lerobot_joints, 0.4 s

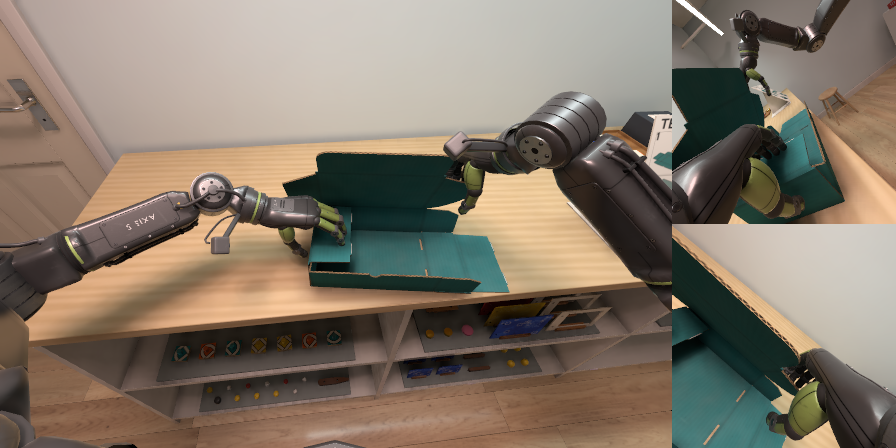R joints 67 32 -50 102 49 -88 36, 556 -119 1027, 5 1 -100, 96 28 5, 50, tips 15 14 124, 21 79 125, 4 80 125, -13 80 122, -27 82 109. L joints 53 56 -62 102 -64 43 126, 468 122 928, 12 -41 -90, -25 87 -43, 68, tips 15 -5 125, 21 -88 125, 4 -89 125, -12 -89 122, -27 -90 109. Torso joints 412. Base. Head 12 46. Camera 102 17 1383, 68 14 -72, 20 -98 0
{"right_j1.pos": 67.4, "right_j2.pos": 32.5, "right_j3.pos": -49.9, "right_j4.pos": 102.4, "right_j5.pos": 49.0, "right_j6.pos": -88.3, "right_j7.pos": 35.9, "right_grip.pos": 52, "right_thumb_x.pos": 15.2, "right_thumb_y.pos": 14.4, "right_thumb_z.pos": 124.2, "right_index_x.pos": 21.0, "right_index_y.pos": 79.4, "right_index_z.pos": 125.4, "right_middle_x.pos": 3.6, "right_middle_y.pos": 79.7, "right_middle_z.pos": 125.4, "right_ring_x.pos": -12.5, "right_ring_y.pos": 79.6, "right_ring_z.pos": 121.5, "right_little_x.pos": -27.4, "right_little_y.pos": 81.9, "right_little_z.pos": 109.1, "left_j1.pos": 52.9, "left_j2.pos": 56.5, "left_j3.pos": -61.5, "left_j4.pos": 102.4, "left_j5.pos": -63.8, "left_j6.pos": 42.5, "left_j7.pos": 125.7, "left_grip.pos": 71, "left_thumb_x.pos": 15.1, "left_thumb_y.pos": -5.2, "left_thumb_z.pos": 124.5, "left_index_x.pos": 20.9, "left_index_y.pos": -88.4, "left_index_z.pos": 125.5, "left_middle_x.pos": 4.1, "left_middle_y.pos": -88.6, "left_middle_z.pos": 125.2, "left_ring_x.pos": -12.4, "left_ring_y.pos": -89.3, "left_ring_z.pos": 122.0, "left_little_x.pos": -27.3, "left_little_y.pos": -90.1, "left_little_z.pos": 108.9, "t1.pos": 412.4, "forward.pos": 0.0, "left.pos": 0.0, "turn_left.pos": 0.0, "pan.pos": 11.5, "tilt.pos": 45.9}

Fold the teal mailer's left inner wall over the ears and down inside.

{"right_j1.pos": 67.3, "right_j2.pos": 32.5, "right_j3.pos": -49.8, "right_j4.pos": 102.3, "right_j5.pos": 49.0, "right_j6.pos": -88.3, "right_j7.pos": 35.9, "right_grip.pos": 52, "right_thumb_x.pos": 15.3, "right_thumb_y.pos": 14.4, "right_thumb_z.pos": 124.3, "right_index_x.pos": 20.5, "right_index_y.pos": 78.5, "right_index_z.pos": 125.4, "right_middle_x.pos": 3.6, "right_middle_y.pos": 79.8, "right_middle_z.pos": 125.4, "right_ring_x.pos": -12.5, "right_ring_y.pos": 79.7, "right_ring_z.pos": 121.6, "right_little_x.pos": -27.4, "right_little_y.pos": 81.7, "right_little_z.pos": 109.1, "left_j1.pos": 54.9, "left_j2.pos": 55.0, "left_j3.pos": -63.1, "left_j4.pos": 101.2, "left_j5.pos": -65.6, "left_j6.pos": 45.3, "left_j7.pos": 126.8, "left_grip.pos": 71, "left_thumb_x.pos": 15.2, "left_thumb_y.pos": -5.0, "left_thumb_z.pos": 124.5, "left_index_x.pos": 20.8, "left_index_y.pos": -88.0, "left_index_z.pos": 125.4, "left_middle_x.pos": 4.1, "left_middle_y.pos": -88.4, "left_middle_z.pos": 125.6, "left_ring_x.pos": -12.4, "left_ring_y.pos": -89.5, "left_ring_z.pos": 122.0, "left_little_x.pos": -27.3, "left_little_y.pos": -90.8, "left_little_z.pos": 108.9, "t1.pos": 412.3, "forward.pos": 0.0, "left.pos": -0.1, "turn_left.pos": 0.0, "pan.pos": 11.5, "tilt.pos": 45.9}
